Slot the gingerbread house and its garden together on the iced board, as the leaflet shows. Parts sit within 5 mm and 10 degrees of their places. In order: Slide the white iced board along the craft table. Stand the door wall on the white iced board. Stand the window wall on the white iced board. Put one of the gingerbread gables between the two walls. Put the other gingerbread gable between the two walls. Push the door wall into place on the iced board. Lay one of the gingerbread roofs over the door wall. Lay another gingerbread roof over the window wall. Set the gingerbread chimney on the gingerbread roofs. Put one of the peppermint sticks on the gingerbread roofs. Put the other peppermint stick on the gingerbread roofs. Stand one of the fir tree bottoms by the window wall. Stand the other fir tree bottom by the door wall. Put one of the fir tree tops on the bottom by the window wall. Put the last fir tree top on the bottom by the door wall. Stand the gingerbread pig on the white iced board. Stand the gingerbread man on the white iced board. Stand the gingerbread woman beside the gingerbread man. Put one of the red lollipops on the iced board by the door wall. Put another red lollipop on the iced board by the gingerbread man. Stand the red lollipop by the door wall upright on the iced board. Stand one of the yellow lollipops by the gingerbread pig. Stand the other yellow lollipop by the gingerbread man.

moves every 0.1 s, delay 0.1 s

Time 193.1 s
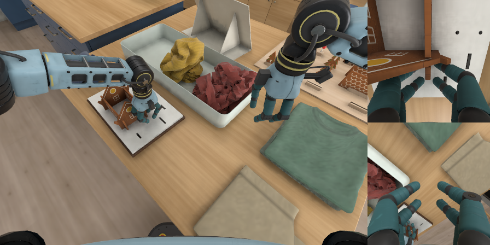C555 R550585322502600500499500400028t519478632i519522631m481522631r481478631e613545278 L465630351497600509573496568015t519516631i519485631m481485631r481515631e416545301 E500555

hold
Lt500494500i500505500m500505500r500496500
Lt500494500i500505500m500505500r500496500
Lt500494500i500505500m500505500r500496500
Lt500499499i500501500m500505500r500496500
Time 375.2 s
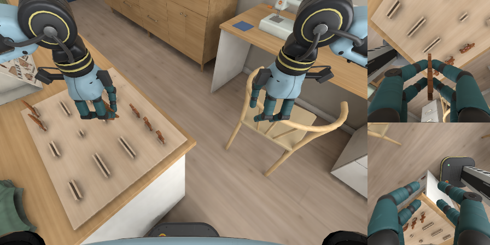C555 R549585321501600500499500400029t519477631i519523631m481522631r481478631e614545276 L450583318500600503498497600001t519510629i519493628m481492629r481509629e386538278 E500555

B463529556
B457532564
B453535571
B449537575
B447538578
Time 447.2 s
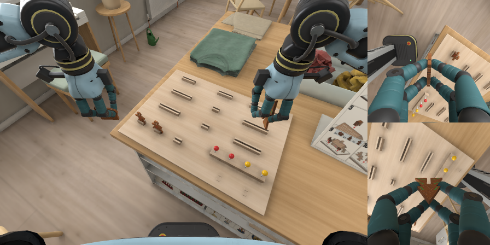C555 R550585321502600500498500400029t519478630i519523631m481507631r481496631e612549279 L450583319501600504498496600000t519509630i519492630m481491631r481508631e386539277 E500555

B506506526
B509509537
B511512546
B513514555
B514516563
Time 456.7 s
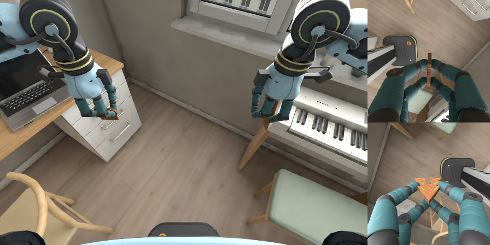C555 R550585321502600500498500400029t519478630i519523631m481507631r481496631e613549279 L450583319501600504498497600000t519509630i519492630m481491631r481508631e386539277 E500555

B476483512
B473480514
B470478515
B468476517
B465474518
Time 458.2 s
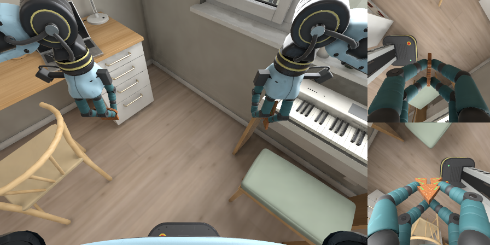C555 R550584321502600500498500400029t519478630i519523631m481507631r481496631e613549279 L450583319501600504498496600000t519509630i519492630m481491631r481508631e387539277 E500555

B443457530
B442456530
B441455530
B440455531
B440454532
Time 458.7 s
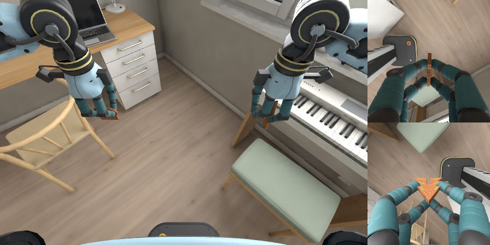C555 R550584321502600500498500400029t519478630i519523631m481507631r481496631e613549279 L450583319501600504498496600000t519509630i519493630m481491631r481508631e387539277 E500555

B439454532
B438453532
B438453532
B438453532
B439453532
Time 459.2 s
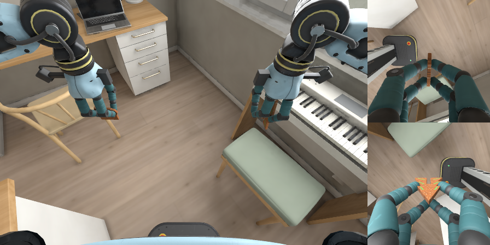C555 R550584321502600500498500400029t519478630i519523631m481507631r481496631e613549280 L450583320501600504498496600000t519509630i519492630m481491631r481508631e387539277 E500555

Lt500490496m500519490r500482491 B439453532
B439453532
B439454532
B440455532
B441456531
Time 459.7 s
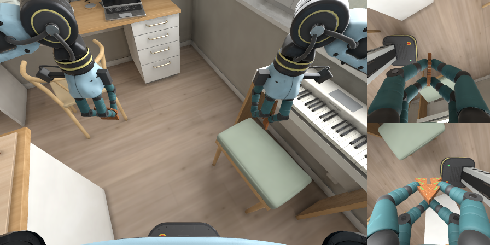C555 R550585321502600500499500400029t519478630i519523631m481507631r481496631e613549279 L450583320501600504498496600000t519509630i519493630m481492631r481508631e386539277 E500555

B442456530
B444457529
B445458529
B446460528
B448461527
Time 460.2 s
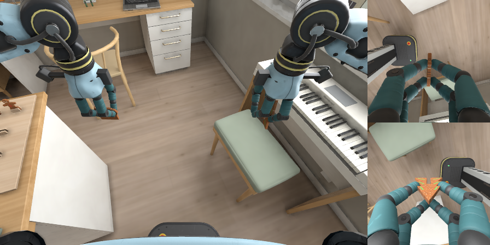C555 R550585321502600500498500400029t519478630i519523631m481507631r481496631e612549280 L450583320501600504498496600000t519509630i519493630m481492631r481508631e386539278 E500555

B450462526
B451463525
B453465524
B456467523
B458469522
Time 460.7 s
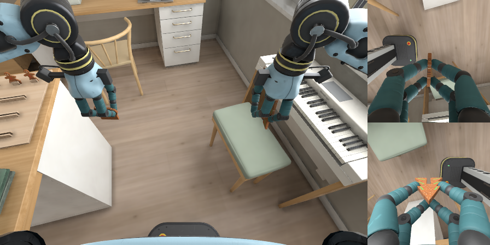C555 R550585321502600500498500400029t519478630i519523631m481507631r481496631e612549280 L450583320501600504498496600000t519509630i519493630m481492631r481508631e386539278 E500555

B460470521
B463472519
B465475518
B468477517
B471478515
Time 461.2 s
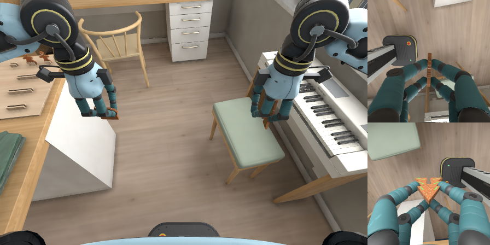C555 R549585322502600500499500400029t519478630i519523631m481507631r481496631e612549280 L450583320501600504498496600000t519509630i519493630m481492631r481508631e386539278 E500555

B474480513
B476483512
B479486511
B483488509
B486489507
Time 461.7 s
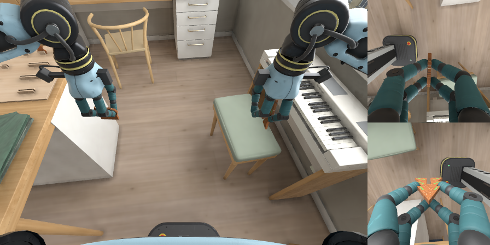C555 R549585322502600500499500400029t519478630i519523631m481507631r481496631e612549280 L450583320501600504498496600000t519509630i519493630m481492631r481508631e386539278 E500555

B489492506
B492494504
B496497502
hold
B498504500
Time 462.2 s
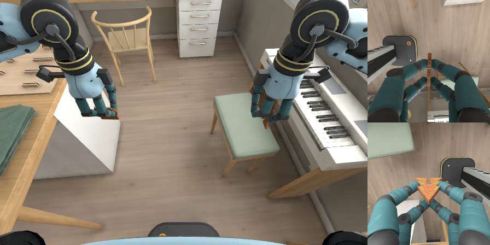C555 R549585322502600500499500400029t519478630i519523631m481507631r481496631e612549280 L450583320501600504498496600000t519509630i519493630m481492631r481508631e386539278 E500555

B496509500
B494515500
B492520501
B490526501
B488531501
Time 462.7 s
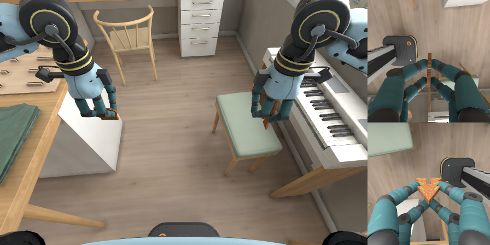C555 R549585321502600500498500400029t519478630i519523631m481507631r481496631e612549279 L450583319500600504498496600000t519509630i519493630m481492631r481508631e385539277 E500555

B486537501
B483541501
B481546501
B480550501
B479554501
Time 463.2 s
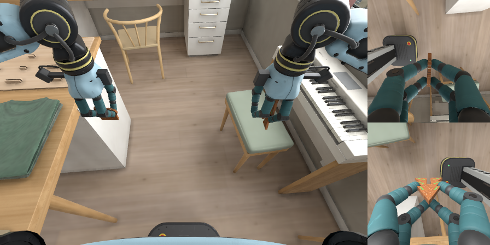C555 R549585321502600500499500400029t519478630i519523631m481507631r481496631e612549279 L450583319501600503498497600000t519509630i519493630m481492631r481508631e386539277 E500555

B477557501
B476560502
B475563502
B474566501
B473567501
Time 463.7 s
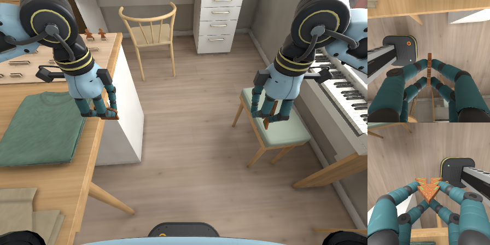C555 R549585321502600500499500400029t519478630i519523631m481507631r481496631e612549279 L450583319501600503498497600000t519509630i519493630m481492631r481508631e386539277 E500555

B473568502
B472569502
B472570502
B472570502
B473570501
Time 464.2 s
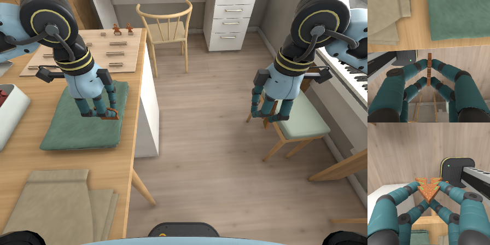C555 R550585321502600500498500400029t519478630i519523631m481507631r481496631e612549279 L450583319501600504498496600000t519509630i519493630m481492631r481508631e386539277 E500555

B473568501
B473567502
B474565502
B475562501
B476559501
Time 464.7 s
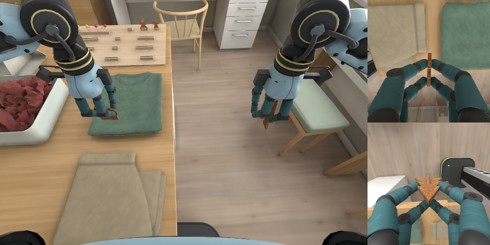C555 R550585321502600500498500400029t519478630i519523631m481507631r481496631e613549279 L450583320501600504498496600000t519509630i519493630m481492631r481508631e387539277 E500555

B478556501
B479553501
B481548501
B482544501
B484540501
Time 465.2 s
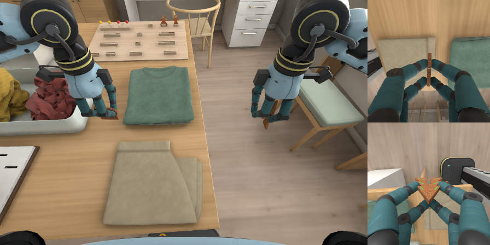C555 R550584321503600500498500400029t519478630i519523631m481507631r481496631e613549280 L450583320501600504498496600000t519509630i519493630m481492631r481508631e387539278 E500555

B486535501
B489529501
B491524501
B493518501
B495513500
